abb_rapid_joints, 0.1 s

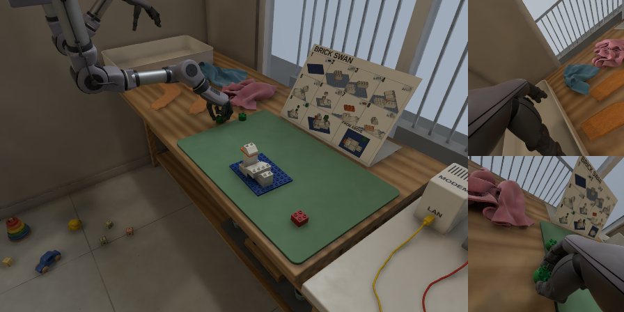R joints -4 -8 87 -33 -53 42, 447 -265 26, 0 0 -100, 85 -53 0, 24, tips 15 27 124, 22 67 125, 5 66 125, -11 40 62, -27 38 57. L joints -1 3 135 3 -97 3, 414 279 262, 0 0 -100, -100 0 0, 96, tips 15 12 123, 26 -105 124, 5 -106 125, -16 -106 122, -40 -102 103. Torso joints 545. Base. Camera -115 -1176 631, 46 66 -60, 82 -57 -1
T_ROB_R: MoveAbsJ [-4.4,-8.4,86.9,-32.5,-52.5,42.4], vmax, fine, tool0;
T_ROB_R: g_MoveTo 24.3;
T_ROB_R: Set_thumb [15.1,27.5,123.8];
T_ROB_R: Set_index [22.3,67.2,124.7];
T_ROB_R: Set_middle [5.0,66.4,124.9];
T_ROB_R: Set_ring [-11.4,40.0,62.2];
T_ROB_R: Set_little [-27.1,37.6,56.6];
T_ROB_L: MoveAbsJ [-0.9,3.4,134.9,2.6,-96.9,2.6], vmax, fine, tool0;
T_ROB_L: g_MoveTo 96.0;
T_ROB_L: Set_thumb [15.0,12.0,123.1];
T_ROB_L: Set_index [25.9,-105.5,124.4];
T_ROB_L: Set_middle [5.0,-106.3,125.3];
T_ROB_L: Set_ring [-16.1,-106.3,121.7];
T_ROB_L: Set_little [-39.7,-102.1,103.2];
Set_torso [544.7];
Set_base [0.0,0.0,0.0];

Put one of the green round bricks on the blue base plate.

T_ROB_R: MoveAbsJ [-4.6,-8.5,91.0,-31.6,-56.2,41.0], vmax, fine, tool0;
T_ROB_R: g_MoveTo 9.7;
T_ROB_R: Set_thumb [17.2,48.0,117.2];
T_ROB_R: Set_index [21.4,57.0,122.0];
T_ROB_R: Set_middle [5.0,56.2,121.1];
T_ROB_R: Set_ring [-11.4,40.0,59.2];
T_ROB_R: Set_little [-27.1,37.6,55.4];
T_ROB_L: MoveAbsJ [-0.9,3.3,134.9,2.6,-96.9,2.5], vmax, fine, tool0;
T_ROB_L: Set_index [25.9,-105.4,124.4];
T_ROB_L: Set_middle [5.0,-106.2,125.3];
T_ROB_L: Set_little [-39.7,-102.0,103.2];
Set_base [0.0,0.2,0.0];
